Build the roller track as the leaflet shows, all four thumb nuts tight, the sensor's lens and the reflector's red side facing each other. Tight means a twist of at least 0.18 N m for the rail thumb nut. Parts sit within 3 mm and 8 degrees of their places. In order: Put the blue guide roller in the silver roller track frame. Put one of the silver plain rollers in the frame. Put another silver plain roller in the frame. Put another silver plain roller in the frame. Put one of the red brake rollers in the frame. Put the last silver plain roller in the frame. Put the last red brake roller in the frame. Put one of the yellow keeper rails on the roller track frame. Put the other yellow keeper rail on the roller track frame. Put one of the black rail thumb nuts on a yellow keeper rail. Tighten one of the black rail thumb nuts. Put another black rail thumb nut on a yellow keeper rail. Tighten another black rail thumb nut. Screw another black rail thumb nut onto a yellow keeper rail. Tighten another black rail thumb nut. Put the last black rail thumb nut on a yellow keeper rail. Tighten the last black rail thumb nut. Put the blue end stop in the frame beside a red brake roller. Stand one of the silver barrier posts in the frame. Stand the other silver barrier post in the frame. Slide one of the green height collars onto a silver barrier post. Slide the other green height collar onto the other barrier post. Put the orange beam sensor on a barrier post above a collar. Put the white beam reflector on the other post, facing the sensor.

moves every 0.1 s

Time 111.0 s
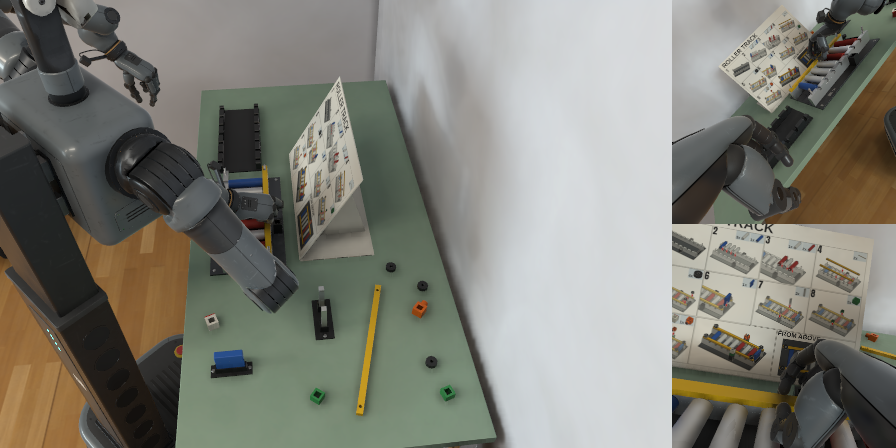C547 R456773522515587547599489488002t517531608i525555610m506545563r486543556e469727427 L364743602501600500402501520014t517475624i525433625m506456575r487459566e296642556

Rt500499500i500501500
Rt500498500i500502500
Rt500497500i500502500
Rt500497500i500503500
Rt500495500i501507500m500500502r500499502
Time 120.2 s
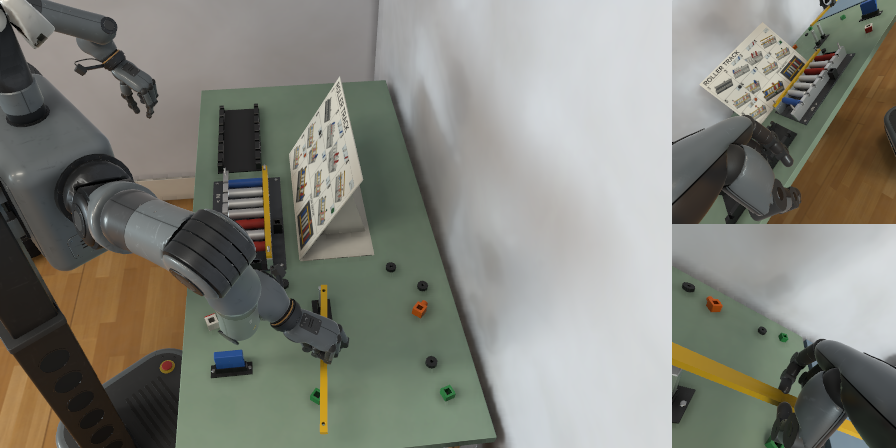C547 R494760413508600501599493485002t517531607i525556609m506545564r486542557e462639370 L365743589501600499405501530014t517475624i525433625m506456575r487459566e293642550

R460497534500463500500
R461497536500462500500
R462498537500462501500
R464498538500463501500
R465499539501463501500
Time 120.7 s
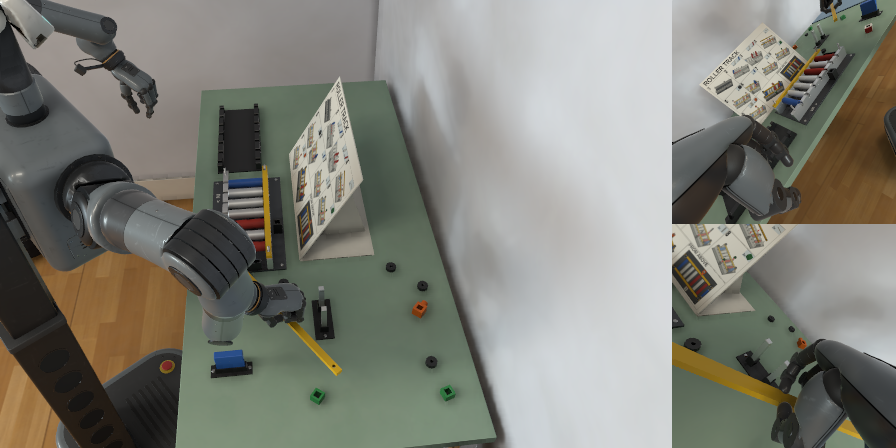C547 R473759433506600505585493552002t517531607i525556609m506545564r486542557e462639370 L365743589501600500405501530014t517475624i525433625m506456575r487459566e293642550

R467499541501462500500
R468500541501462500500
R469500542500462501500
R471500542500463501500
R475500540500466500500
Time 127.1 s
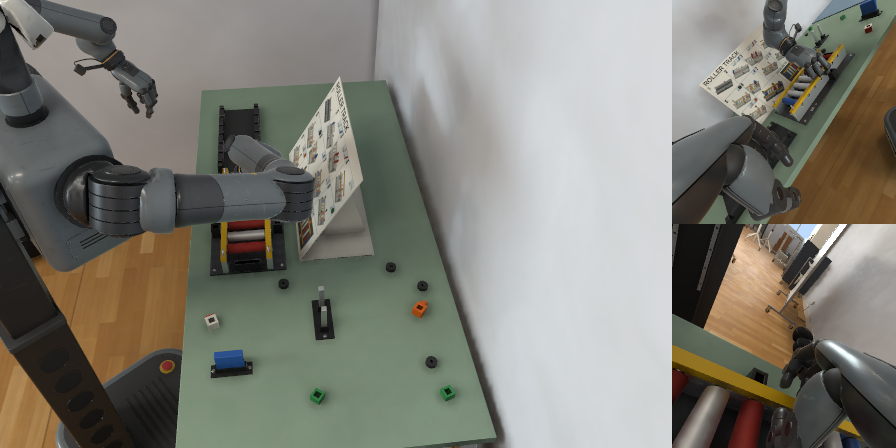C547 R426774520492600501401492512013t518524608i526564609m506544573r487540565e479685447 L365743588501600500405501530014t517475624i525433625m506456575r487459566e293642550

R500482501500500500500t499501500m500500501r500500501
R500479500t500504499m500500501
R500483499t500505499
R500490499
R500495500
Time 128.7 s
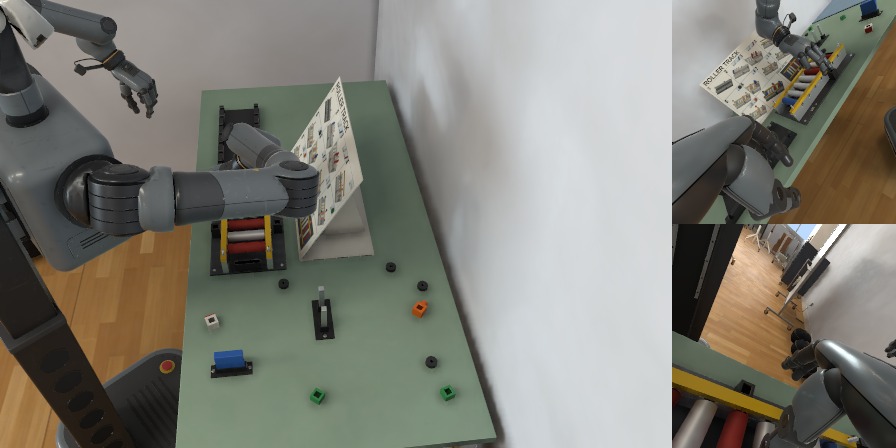C547 R426764520492600501401492512096t517489622i529604624m506601624r487540566e481681445 L365743589501600500405501530014t517475624i525433625m506456575r487459566e293642550

Ri500502499
Rm500505500
hold
R501494500t500505501i499491501m500495499
R501483499t500510502i499485502m500489500
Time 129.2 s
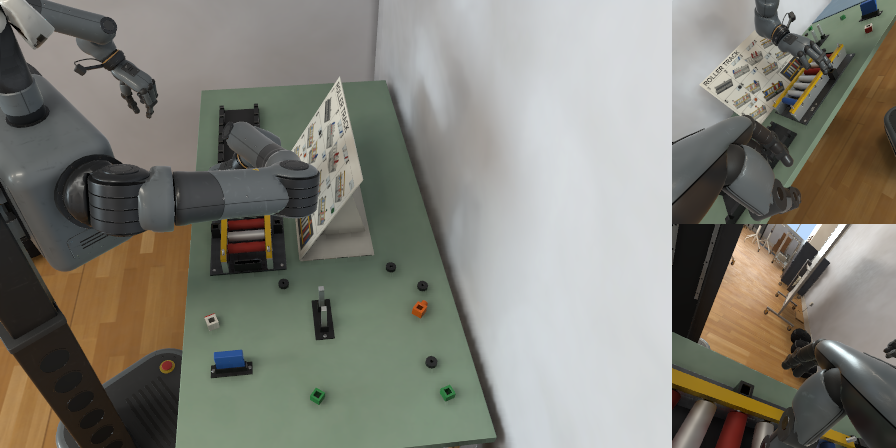C547 R427762520492600501401492512096t517490623i529601624m506605624r487540566e481680445 L365743589501600500405501530014t517475624i525433625m506456575r487459566e293642550

R506474491500502500500t500511501i499485501m500488500e509481486
R517470476500507500500t500513500i499487500m500487500e515473467
R528472462500511499500t500512500i499489500m500488500e517470448
R533479452499513499500t500513500i499488500m500488500e512474439
R537485450499514500500t500514500i499488500m500488500e506477434
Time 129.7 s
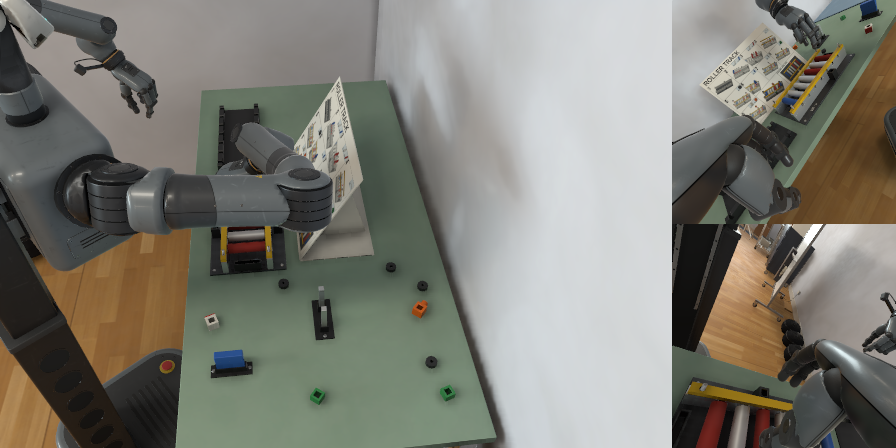C547 R437750506494600502404494526061t517507623i527582625m506587624r487540566e488667424 L365743589501600499405501530014t517475624i525433625m506456575r487459566e293642550

R540489453499515500500t500513500i500495500m500488500e497478435
R544493456499516499500t500510500i500495500m500490500e492480441
R549495461499517499500t500502500i500497500m500499500e488481449
R552498465499518500500m500499500
R556499471499518499500t500499500i500499500m500499500
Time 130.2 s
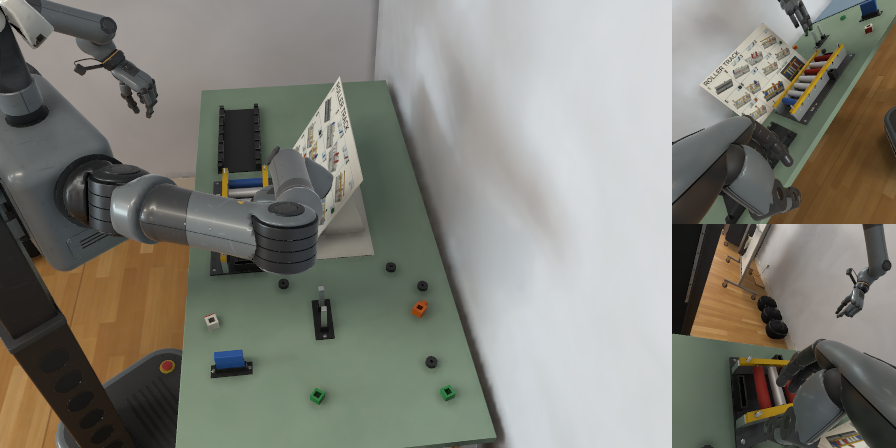C547 R465746481496600503418495557040t517518624i526573625m506576625r487540566e483657394 L365743589501600500405501530014t517475624i525433625m506456575r487459566e293642550

R559501477498518499500t500507499i500497499m500494499r500500499
R562501484498518499500t500502500i500500499m500498500r500500501
R563501491499518499500t500504500i500498500m500498500r500501500
R563504497499519499500t500499501i500502501m500501501r500500501e503501506
R562508504499518499500t500499500
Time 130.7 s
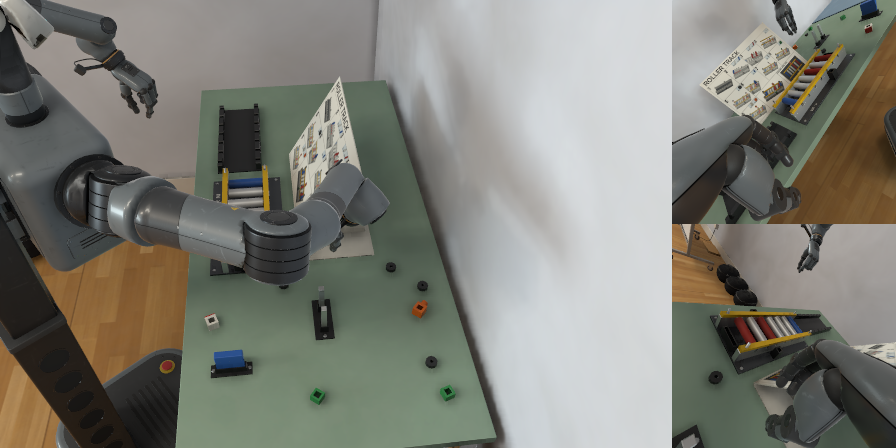C547 R498747475498600502443497582035t517521624i526572625m506573625r487540567e481655388 L365743588501600500405501530014t517475624i525433625m506456575r487459566e293642550

R561513510499516499500t500499500i500501500
R559517514499514499500
R557520518499514499500
R551526518499513499500
R543536515499511499500e506530541
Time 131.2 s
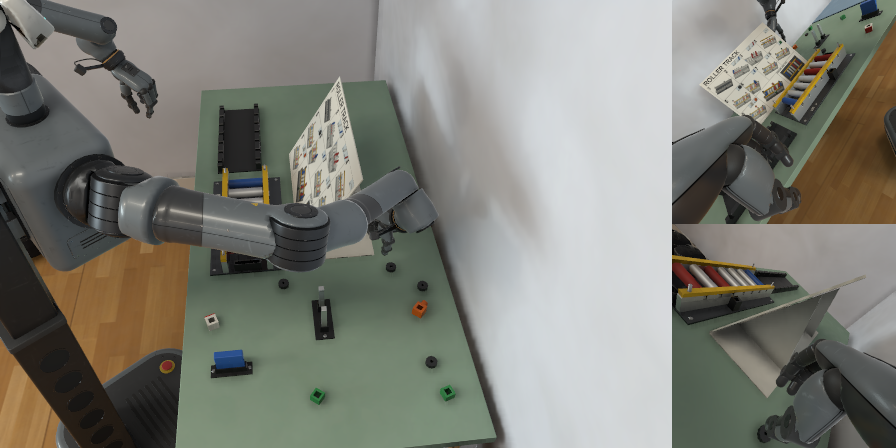C547 R529758483498600500466499594036t517521624i526573625m506573625r487540567e486667404 L365743589501600500405501530014t517475624i525433625m506456575r487459566e293642550

R528542510500507498500
R512541506500503498500
R502535501
R499523500
R499513500
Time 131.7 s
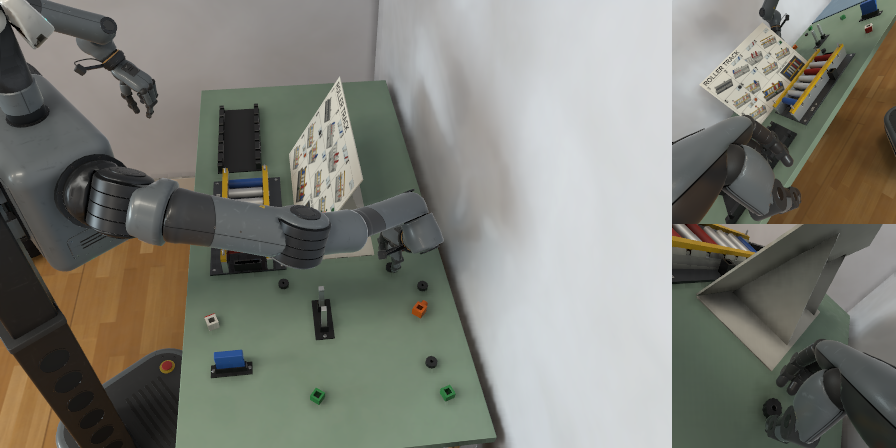C547 R534775485499600500470500595036t517521624i526573625m506573625r487540567e486681417 L365743589501600500405501530014t517475624i525433625m506456575r487459566e293642550

hold
hold
hold
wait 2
Re498508495
Re496515491
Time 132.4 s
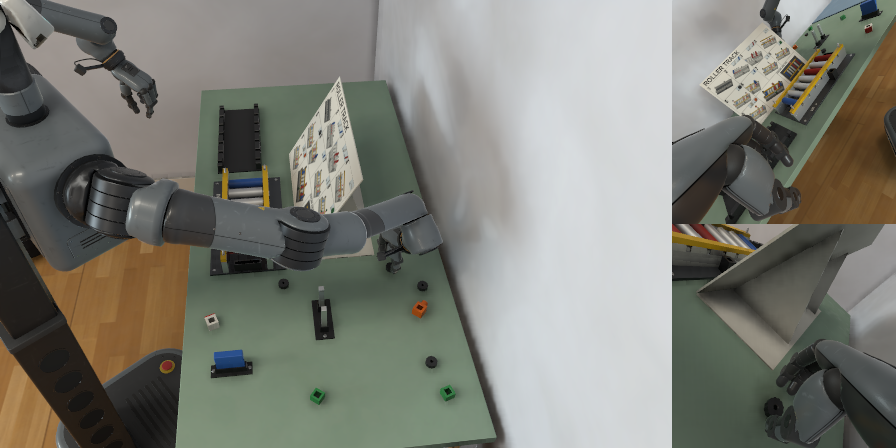C547 R534776485499600500470500595036t517521624i526573625m506573625r487540567e485683417 L365743589501600500405501530014t517475624i525433625m506456575r487459566e293642550

R499501500e494518490
Re494519493
Re493519494
R499501500e493519495
Re492520497
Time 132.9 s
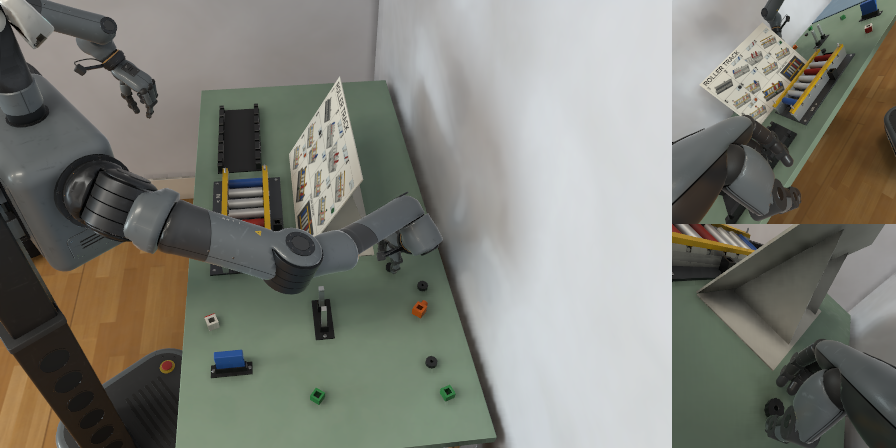C547 R534777485499600500470500595036t517521624i526573625m506573625r487540567e482693413 L365743589501600500405501530014t517475624i525433625m506456575r487459566e293642550

Re490522499
Re490521503
R499500500500500501500e490520505
Re486524508
R499502500e486522509
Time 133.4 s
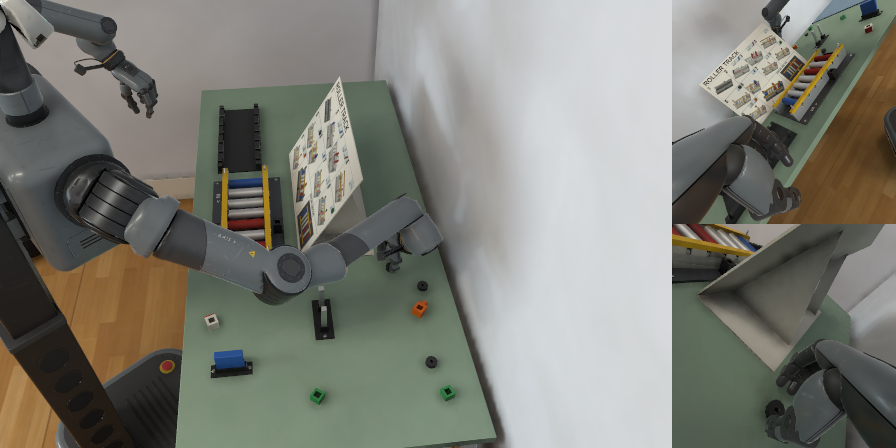C547 R534776485498600500470499596036t517521624i526573625m506573625r487540567e476704414 L365743589501600500405501530014t517475624i525433625m506456575r487459566e293642550

Re488518511
Re490514510
hold
hold
hold
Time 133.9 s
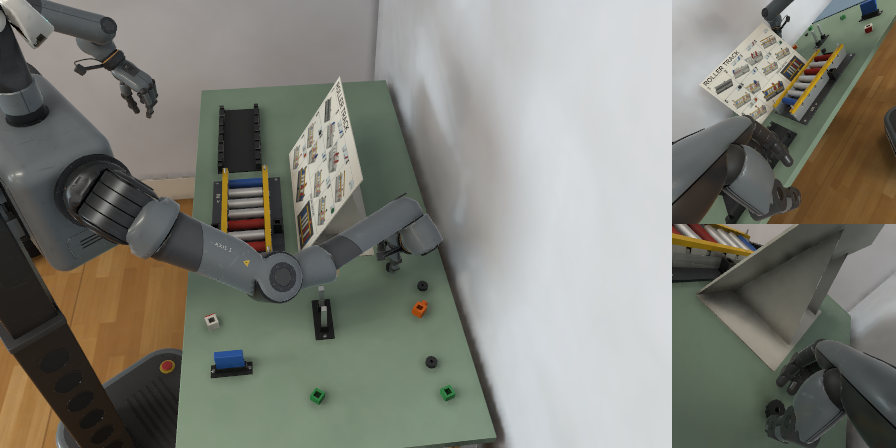C547 R534777485499600500471499596036t517521624i526573625m506573625r487540567e472710418 L365743589501600500405501530014t517475624i525433625m506456575r487459566e293642550

hold
R501505500500500499500
R502510499
R502511499
R501508500
R500504501
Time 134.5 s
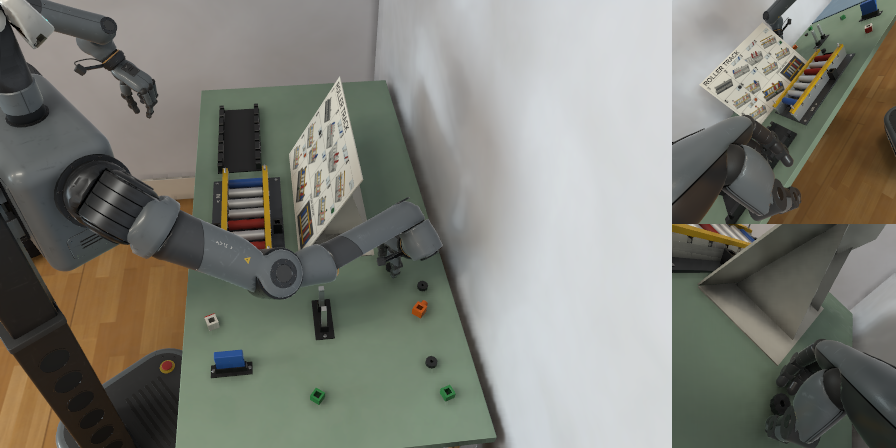C547 R535781485499600500471500596036t517521624i526573625m506573625r487540567e472710420 L365743589501600500405501530014t517475624i525433625m506456575r487459566e293642550

R500501500
hold
Rt500503500i500497500m500496500
Rt500508500i499492500m500491500
Rt500506500i499493500m500494500
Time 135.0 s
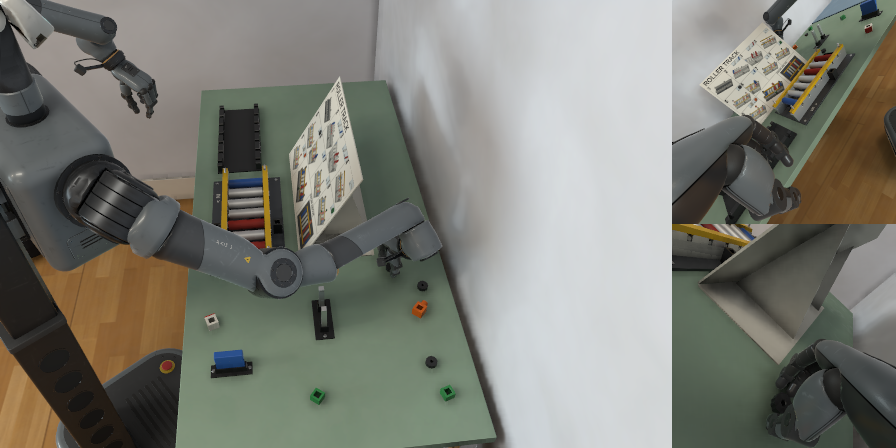C547 R535781485500600500471500596027t517525624i525568625m506568625r487540567e472710420 L365743589501600500405501530014t517475624i525433625m506456575r487459566e293642550

Rt500506499i500498500m500497499r500500499
R500500500t500501500i500498500m500497500r500500499
Rt500503500i500495500m500494500
Rt500498500i500495500m500499500
Rt500502500i500499500m500498499
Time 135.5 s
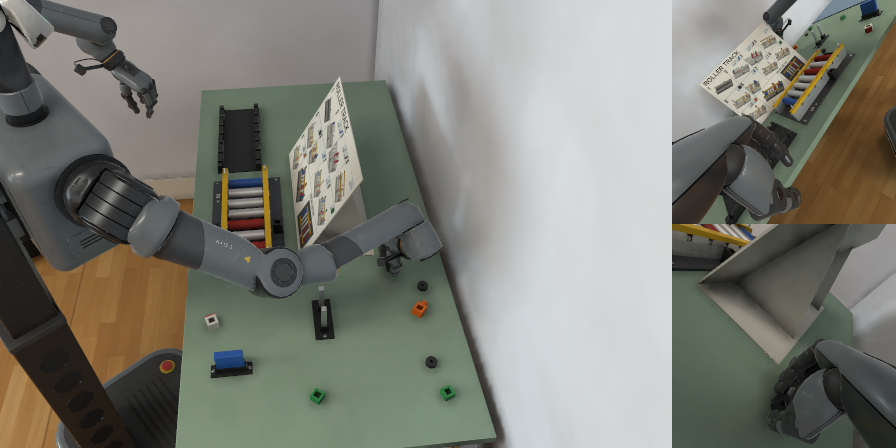C547 R535781485500600500471500596021t517526624i525563625m506565625r487540566e472710420 L365743589501600500405501530014t517475624i525433625m506456575r487459566e293642550

Rt501510498i500498499m500496498r500500499
Rt501515496i500496498m500494497r500500497
Rt501511497i500496498m500495498
Rt501511496i500495498m500493497r500500497
Rt501510497r500500497
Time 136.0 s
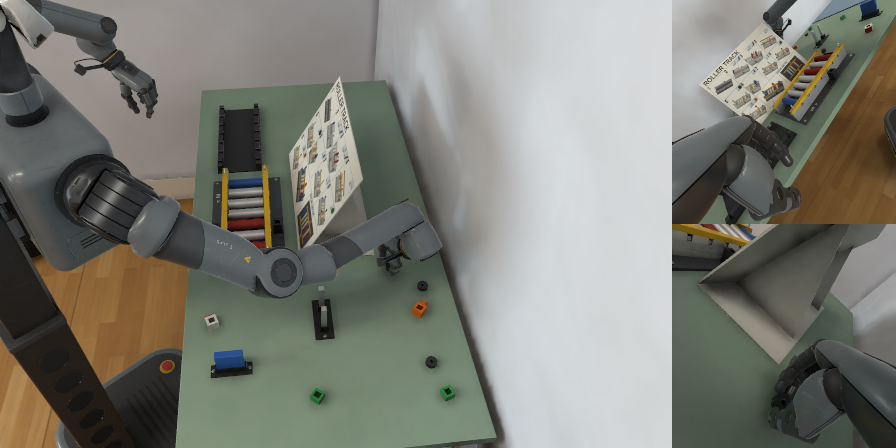C547 R535781485500600500471500596018t517530623i525563624m506565625r487540563e472710420 L365743589501600500405501530014t517475624i525433625m506456575r487459566e293642550

hold
Rr500500497
R500498500
R500492500r500501497
R500484499
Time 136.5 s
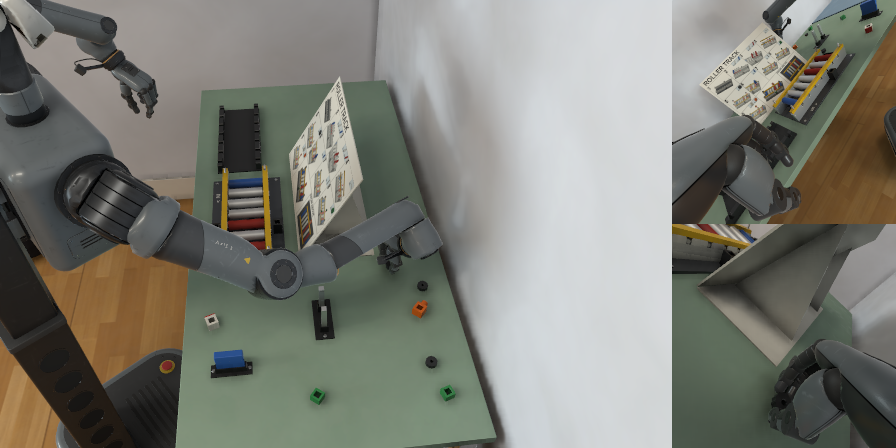C547 R535780485500600500471500596018t517529623i525563624m506565624r487540559e472710419 L365743589501600500405501530014t517475624i525433625m506456575r487459566e293642550

R500477499
R500474500t500511497r500501499
R500480500
R500488500
R500494500
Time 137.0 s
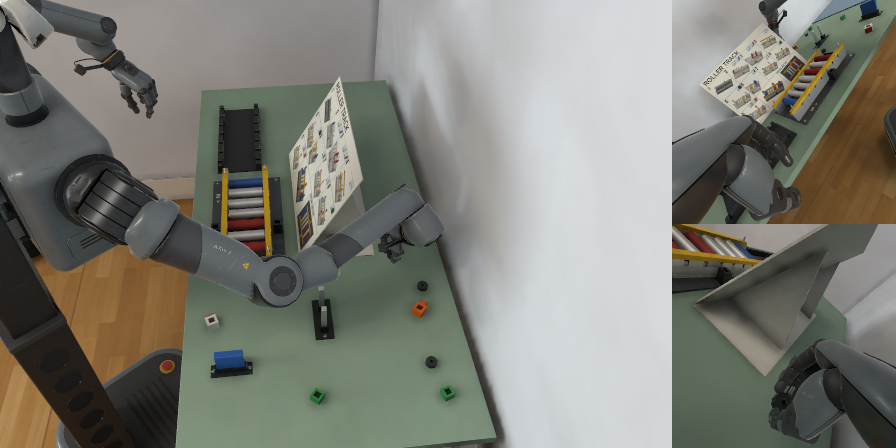C547 R535769485500600500471500596018t517530623i525563624m506565624r487542557e473709415 L365743589501600500405501530014t517475624i525433625m506456575r487459566e293642550

Ri500496499r500501499
hold
hold
B501500505
B505500519
R500500501 B510500534
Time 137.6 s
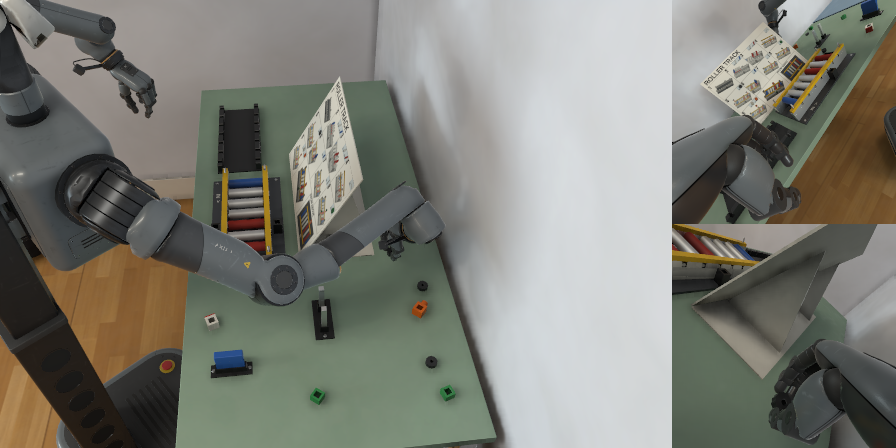C547 R535768488500600500469499595018t517530623i525563624m506565624r486543556e474709417 L363743589501600500404501528014t517475624i525433625m506456575r487459566e292642549

L499501501 B511500541
B508500533
hold
L500498498
hold
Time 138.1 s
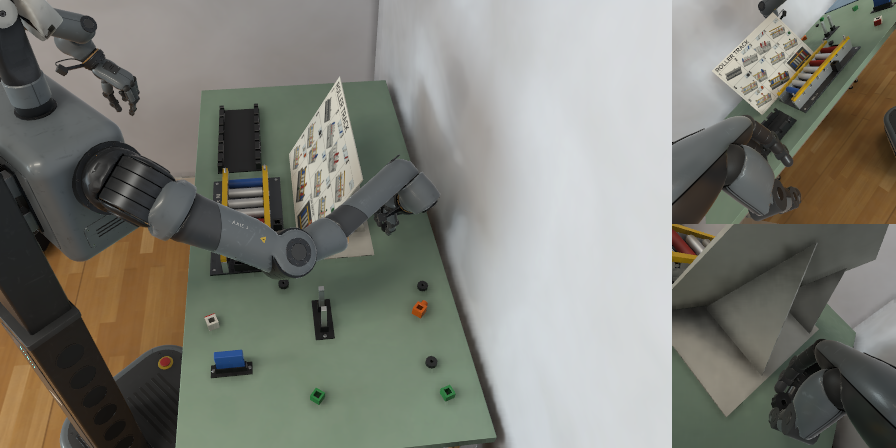C547 R532768507500600500461500592018t517530623i525563624m506565624r486543556e478709430 L352744592501600499402501519014t517475624i525433625m506456575r487459566e285642545

hold
R501501500
hold
hold
hold
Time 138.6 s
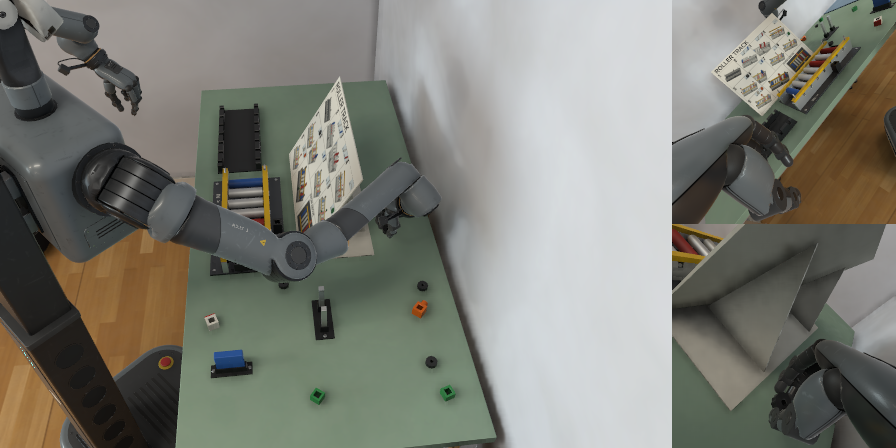C547 R533768505500600500461500592018t517530623i525563624m506565624r486543556e478709429 L354743591501600500402501520014t517475624i525433625m506456575r487459566e286642545

hold
hold
R500490500
R499478498500499500500
R495467485500495500500
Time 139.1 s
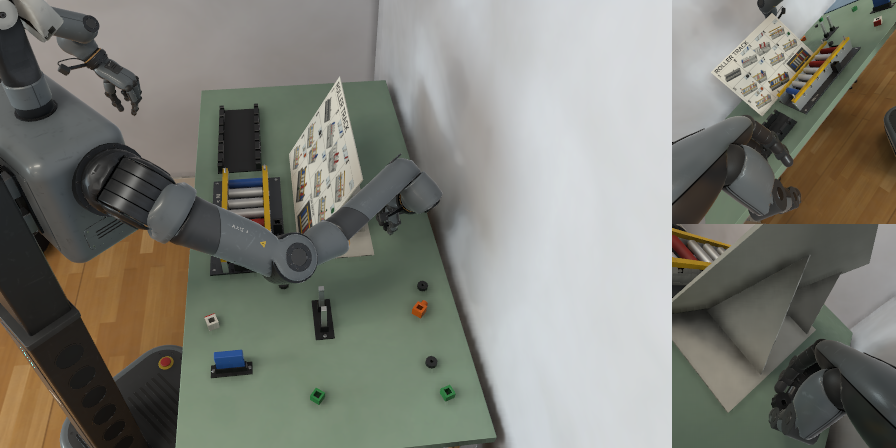C547 R533764505500600500461500592018t517530623i525563624m506565624r486543556e479708427 L354743591501600500402501520014t517475624i525433625m506456575r487459566e286642545

R489463469500491500500
R485469455500486500500t501512497i500495499
R481478447500483501500t501514496m500492497
R476484446500481501500t501515495i500493498m500491496
R470486450500479501500t501516495
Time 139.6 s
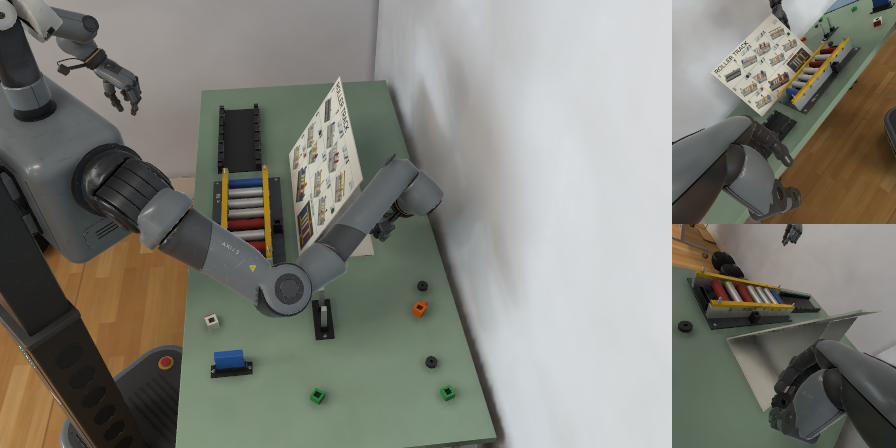C547 R524749481501600500439500579017t517530623i525563624m506565624r486543556e477706405 L354743591501600500402501520014t517475624i525433625m506456575r487459566e286642545

R457490464499474501500t501517495i499492498m500490496
R446495481499470501500
R441498500499471501500
R442499515499475501500e503494498
R445500528500479502500e509494509
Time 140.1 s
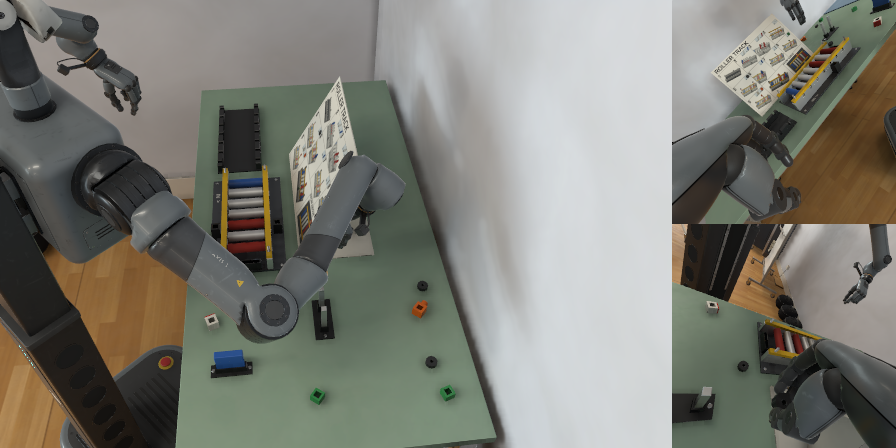C547 R496746475502600500409501541017t516530623i525562624m506565624r486543556e473705395 L353743591501600500402501520014t517475624i525433625m506456575r487459566e286642545

R450501536500482502500
R451501540500484501500
R453500541500485500500
R454500543500486500500
R456501545501487501500
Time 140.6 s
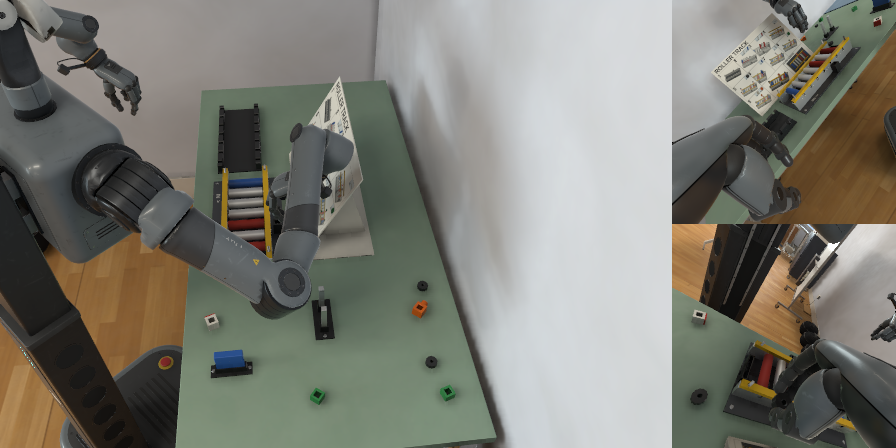C547 R470746496501600499401501511017t516530623i525562624m506565624r486543556e477709413 L354743591501600500402501520014t517475624i525433625m506456575r487459566e286642545

R459502547501489501500
R462503548500490500500
R463504549500491500500
R463505550501491500500
R463504550501491500500
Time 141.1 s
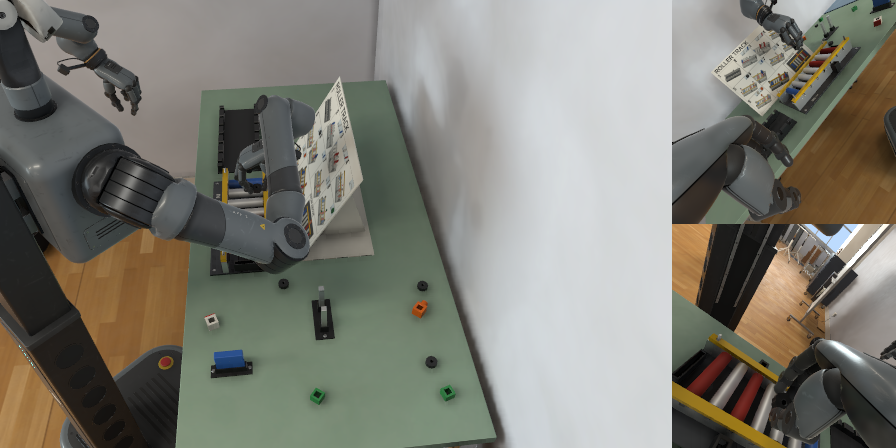C547 R449749522500600499400500492017t516530623i525562624m506565624r486543556e473712442 L354743591501600500402501520014t517475624i525433625m506456575r487459566e286642545

R464504550501492500500
R464504550501492500500
R464505550501492500500
R464505549502491501500e473475554
R467507545502492501500e475465551
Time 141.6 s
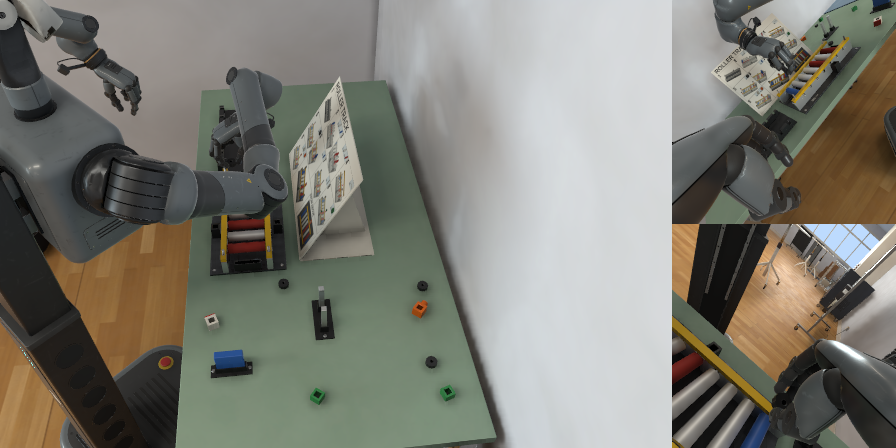C547 R431751547500600499403499477017t516530623i525562624m506565624r486543556e460704473 L354743591501600500402501520014t517475624i525433625m506456575r487459566e286642545

R478516532501495500500e475474536
R490525517e478492519
R497524506e486502507
R501516501t503517495m500490497
Rt502514496i500494498m500491497
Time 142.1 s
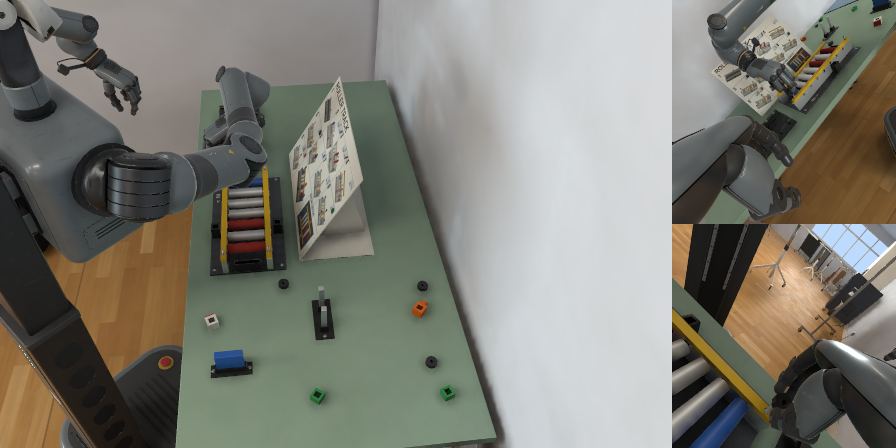C547 R423761559499600499404499470017t516530623i525562624m506565624r486543556e450698484 L353743591501600500402501520014t517475624i525433625m506456575r487459566e286642545

R500502500501500500500t502511498i500496499m500493498
Rt501511497
hold
R501500499
R501502499
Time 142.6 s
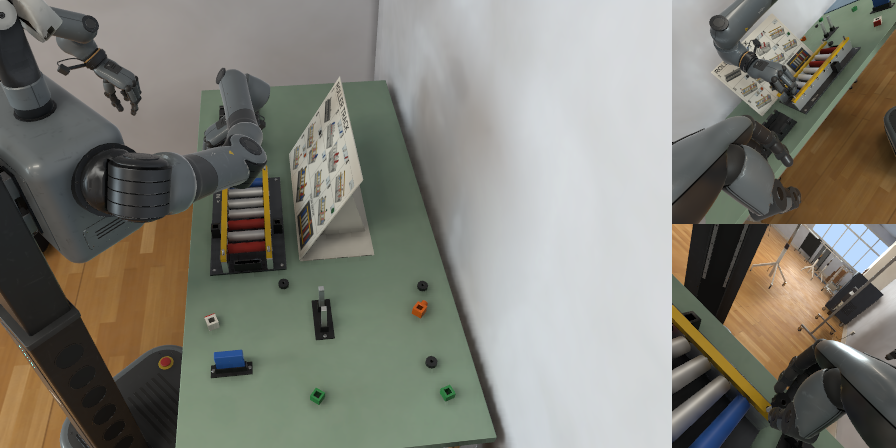C547 R423762559499600500404499470018t517530623i525563624m506565625r486543556e451698484 L353743591501600500402501520014t517475624i525433625m506456575r487459566e286642545

R501505499
R500507499
R500508500
R500505500
hold
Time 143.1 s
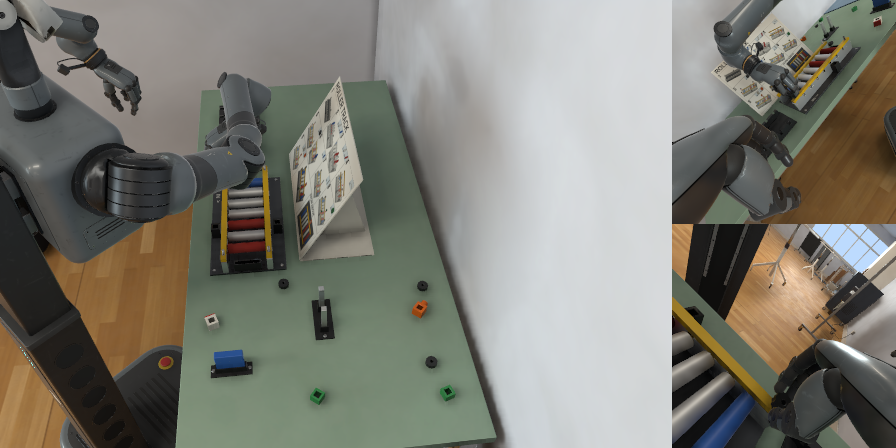C547 R423765559499600500404499471018t517530623i525563624m506565625r486543556e449699484 L354743591501600500402501520014t517475624i525433625m506456575r487459566e286642545

hold
R500502500t501514496i500494498m500492497
R500505500t501516495i499493497m500490496
R500505500t501517495
R500504500500504500500t501518495i499492498m500489496
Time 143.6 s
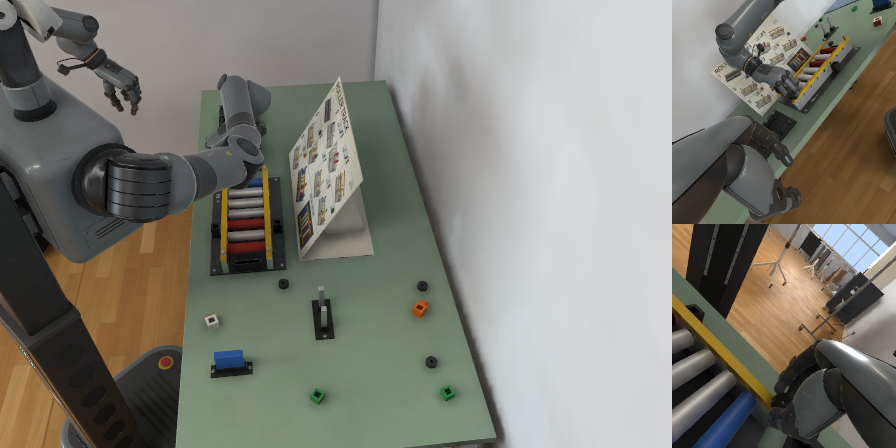C547 R423766559499600500404499470017t517530623i525563624m506564624r486543556e448699485 L354743591501600500402501520014t517475624i525433625m506456575r487459566e286642545

R499503500500523499500t502521494i499491498m500488496
R499503500500544499500t502524491i499489497m500487495
R499503500501555500500t502526490i499488496m500487495
R499504500501558501500
R499504501500559501500t502525491i499489496
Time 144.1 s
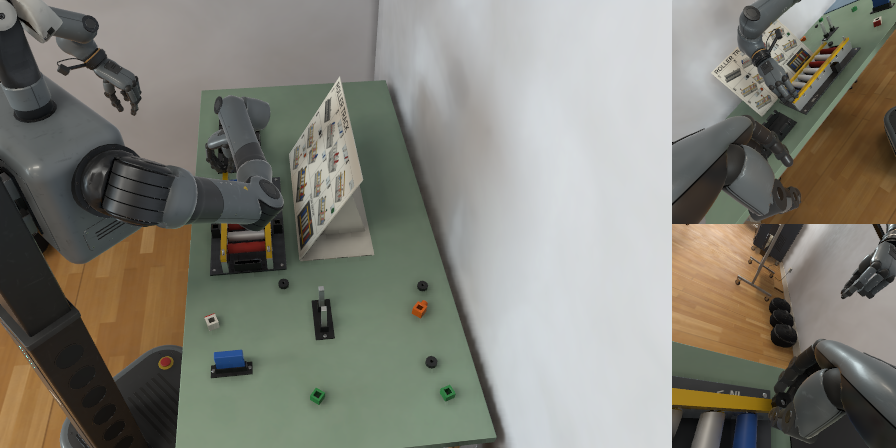C547 R423766559500600500410500544016t517530623i525562624m506564624r486543556e460713464 L354743591501600500402501520014t517475624i525433625m506456575r487459566e286642545

R498504501500559500500
R498504501501559500500t503524491
R499503502501556500500t502519494i499492498m500490497e464533476
R500503502501537500500t501508498i500497499m500496499
R500503501t501500500i500501500m500501500
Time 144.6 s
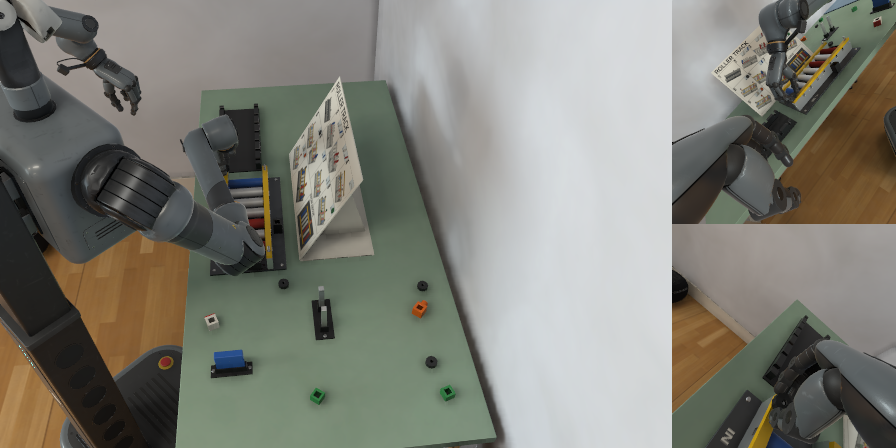C547 R422766559500600501485499599017t516529623i525562624m506564625r486543556e450728450 L353743591501600500402501520014t517475624i525433625m506456575r487459566e286642545

R500503500500503500500t501499500i500502500
Rt501499500i500503500m500502500
Rt500499500i500503500m500502500
Rt500496500i500505500m500505500r500500501
Rt500496500r500499505
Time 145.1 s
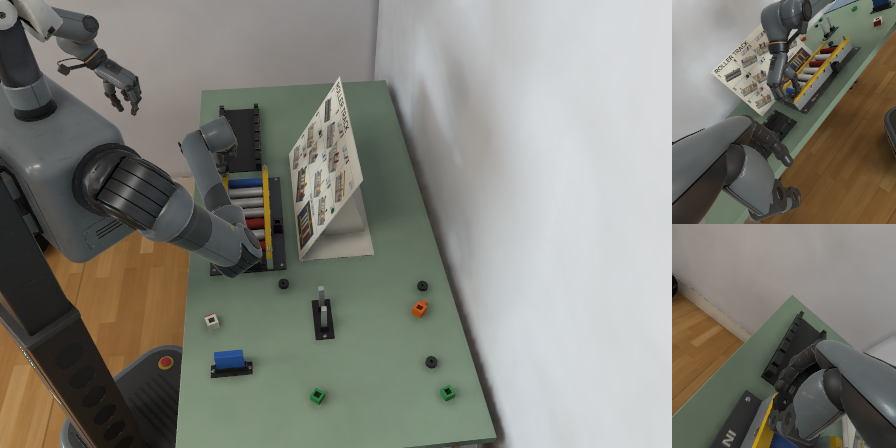C547 R422767559500600500488500599022t517527623i525565624m506566625r486543556e449728449 L354743591501600500402501520014t517475624i525433625m506456575r487459566e286642545

Ri500504501m500503500
Rt500499500r500499505
R500500501r500499505
R500500506r500499505e505495507
R498500511r500499504e509490513
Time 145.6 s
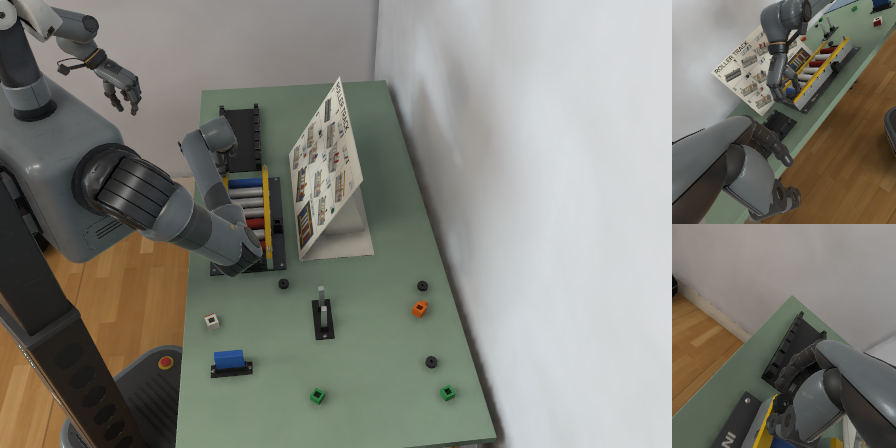C547 R422767560500600501488499599030t516523623i526570625m506570625r487541564e450727451 L353743591501600500402501520014t517475624i525433625m506456575r487459566e286642545

R492500508500498500500e506492511
R486500501500496500500t501505500
R486500488500495500500t502508500
R493500476500496500500t502507500e500509478
R509500481500496500500t500502500e505505481
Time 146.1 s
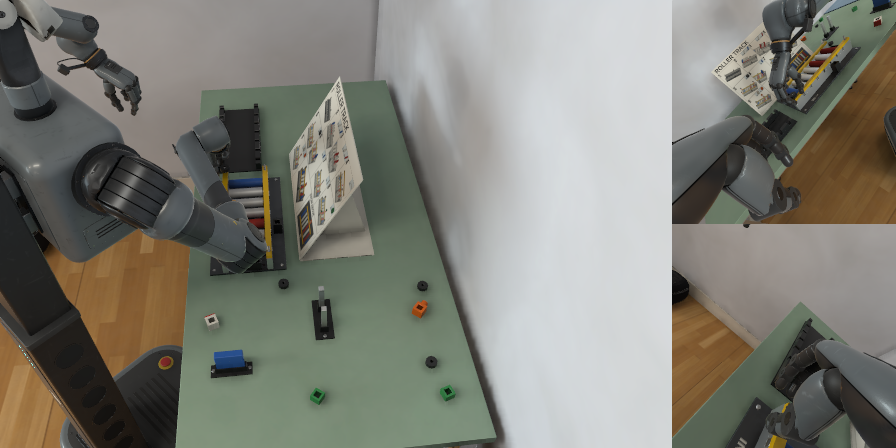C547 R417767557500600500482500598029t517525624i526570625m506570625r487540566e451727449 L353744591501600499402501520014t517475624i525433625m506456575r487459566e286642545

R524500495500495501500t500499500
R533501506500495500500
R535502510499496500500m500492498 L502500501
R520501516499497499500m500493498 L502500500
R498500520500496500500m500498500
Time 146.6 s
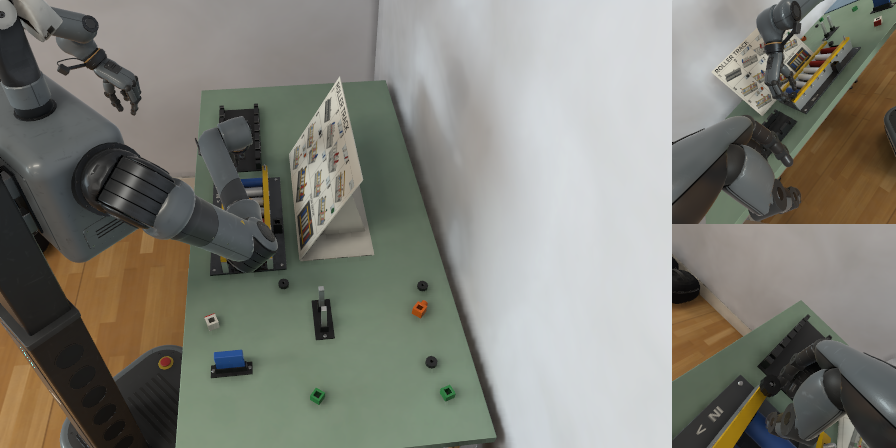C547 R429767560500600500473500596030t517524624i526571625m506569624r487540566e457723450 L354743591501600500402501520014t517475624i525433625m506456575r487459566e286642545

R475499511500495500500m500501500
R463500495500495500500
R471499480500495500500 L498500500
R489499473501496500500t504507499
R512501483500496500500
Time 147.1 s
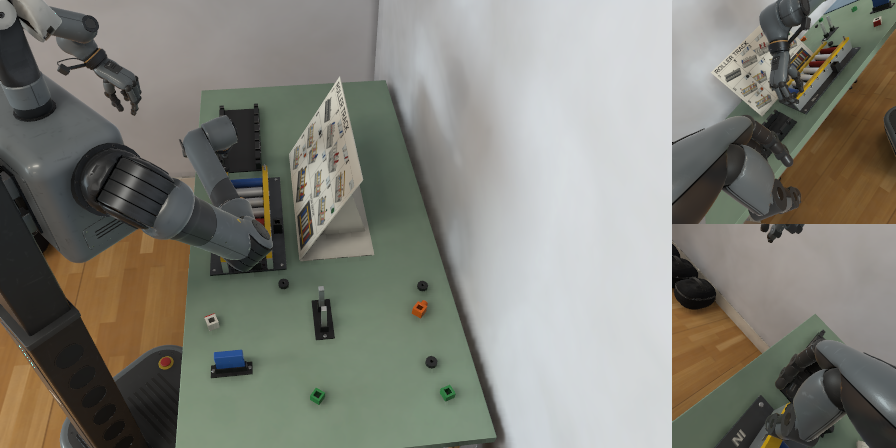C547 R417767556500600501465499594030t517523624i526570625m506570624r487540566e455725449 L353743591501600500402501520014t517475624i525433625m506456575r487459566e286642545

R525501500500495501500t500501500
R532500512500495500500
R532501515499496500500m500493499
R516501519499497499500m500494499 L502500500
R494500520500496500500m500498500
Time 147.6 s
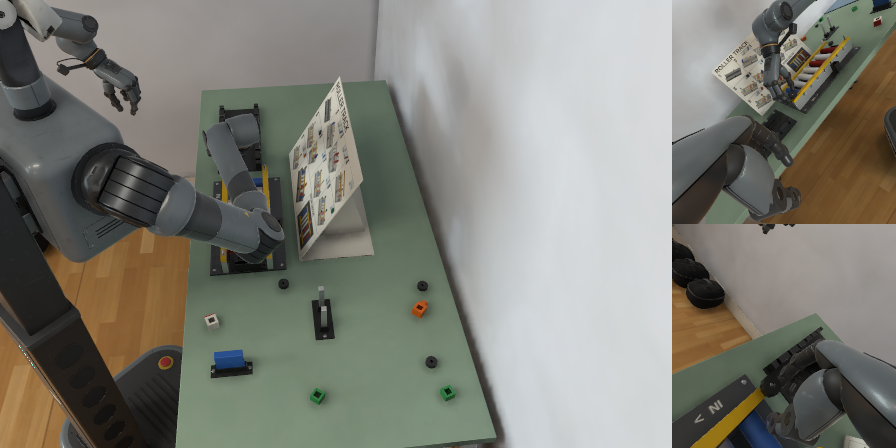C547 R429767561500600500456500590030t517524624i526571625m506570625r487540566e460720453 L354743591501600500402501520014t517475624i525433625m506456575r487459566e286642545

R474499507501495500500m500501500
R465499488500496499500m500501500
R476499475500496500500 L498500499
R493499471501495501500t505506499
R514500485500495500500
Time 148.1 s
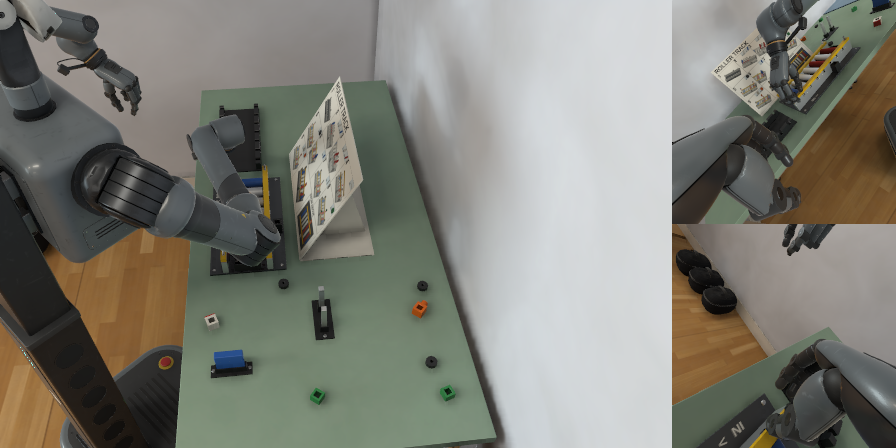C547 R418767555500600501448499586030t517523624i526570625m506570624r487540566e459722450 L353743591501600500402501520014t517475624i525433625m506456575r487459566e286642545

R524501505499495500500t500501500
R530501518499496500500
R530501520500496500500m500493499
R513500520500496500500m500495499 L502500500
R491500518500496500500i500495499m500499500
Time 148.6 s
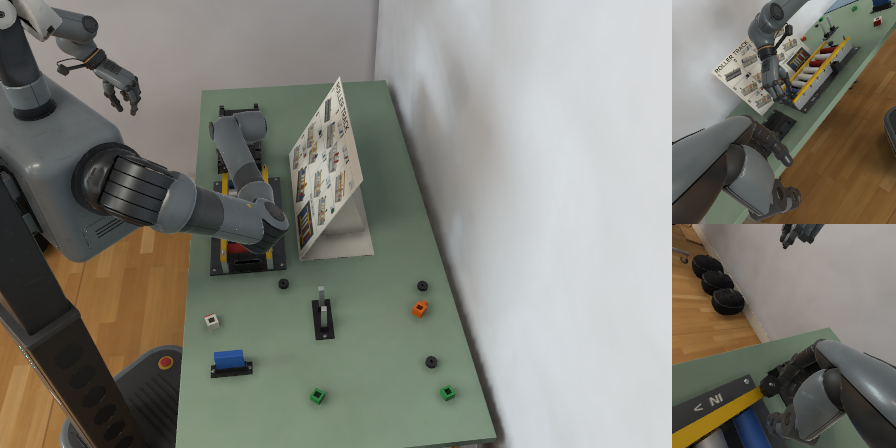C547 R428767562499600500441499580030t517524624i526571625m506569625r487540566e462716457 L353744591501600500402501520014t517475624i525433625m506456575r487459566e286642545

R473499502500496500500
R467500482500496499500m500501500
R481500471500495500500t502501500i500501500 L498499500
R499499471501495501500t505506499 L499499499
R513499488500496501500t508508499
